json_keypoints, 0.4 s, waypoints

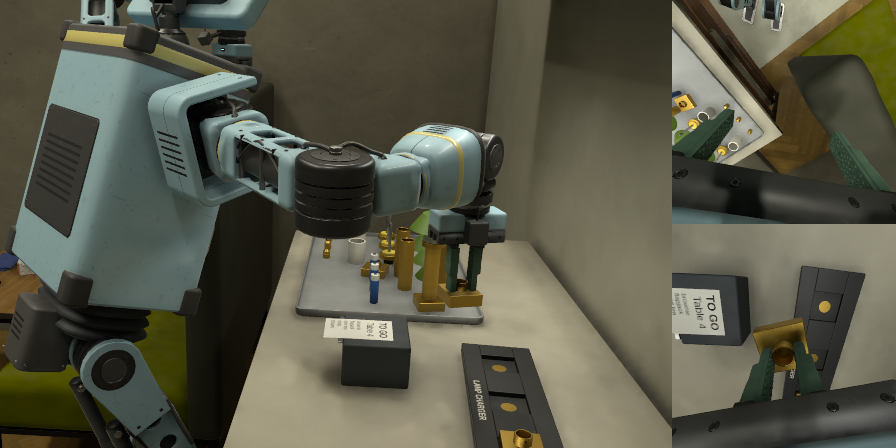R 300 -544 995, 0 0 -100, 90 -44 0, 24. L 354 249 1212, 0 0 -100, 0 100 0, 110. Base. Camera -516 -1195 1382, 62 73 -28, 77 -64 4
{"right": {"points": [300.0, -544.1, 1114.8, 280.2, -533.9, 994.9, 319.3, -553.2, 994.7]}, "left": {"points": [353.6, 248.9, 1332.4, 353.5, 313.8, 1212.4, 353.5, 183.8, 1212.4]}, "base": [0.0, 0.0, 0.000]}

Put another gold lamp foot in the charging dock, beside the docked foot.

{"right": {"points": [288.4, -667.3, 1109.8, 280.8, -659.9, 989.9, 295.0, -674.6, 989.8]}, "left": {"points": [353.5, 249.0, 1332.5, 353.5, 314.0, 1212.5, 353.5, 184.0, 1212.5]}, "base": [0.0, 0.2, 0.000]}
